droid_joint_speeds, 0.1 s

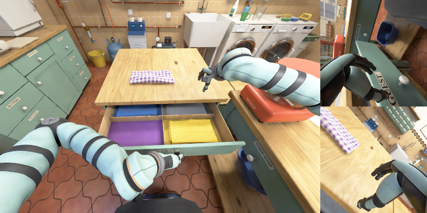R joints 82 73 -55 110 78 -84 85, 622 -232 915, 14 0 -99, 99 0 14, 60, tips 12 3 104, 18 75 105, 3 75 105. L joints 78 33 -79 140 53 -93 53, 336 -47 792, 46 1 -89, -2 100 0, 52, tips 13 -7 105, 17 -72 105, 3 -71 105. Torso joints 136. Base. Head -3 34. Camera 224 -6 1237, 64 -4 -77, -5 -100 1

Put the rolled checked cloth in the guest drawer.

[0.00, 0.00, 0.00, 0.00, 0.00, 0.00, 0.00, 0.26, 0.000, 0.000, 0.000, 0.000, 0.000, 0.000, 0.000, 0.000, 0.000, 0.26, 0.20, 0.40, -0.17, 0.91, 0.50, -0.16, 0.36, 0.000, 0.000, 0.000, 0.000, 0.000, 0.000, 0.000, 0.000, 0.000, 0.000, 0.000, 0.000, 0.00, 0.00, 0.00]
